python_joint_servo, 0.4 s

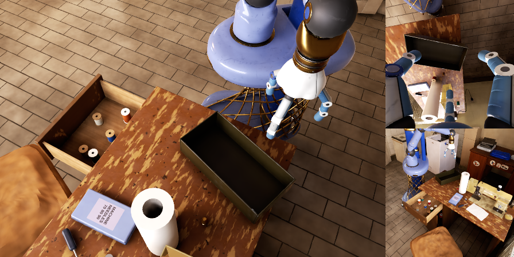R joints -70 23 4 76 -3 79 -22, 208 475 420, 2 2 -100, -11 99 2, 121, tips 0 -69 147, 59 34 147, -59 34 147. Torso joints 466. Camera 521 802 978, -16 -52 -84, -96 29 0
arm.servo_j([-1.222, 0.404, 0.077, 1.332, -0.045, 1.382, -0.383])
arm.gripper.move(0.121)
arm.move_thumb(0.000, -0.069, 0.147)
arm.move_index(0.059, 0.034, 0.147)
arm.move_middle(-0.059, 0.034, 0.147)
torso.move(0.466)

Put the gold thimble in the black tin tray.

arm.servo_j([-1.152, 0.496, 0.080, 1.261, -0.061, 1.334, -0.534])
arm.gripper.move(0.108)
arm.move_thumb(0.000, -0.062, 0.147)
arm.move_index(0.053, 0.030, 0.147)
arm.move_middle(-0.053, 0.030, 0.147)
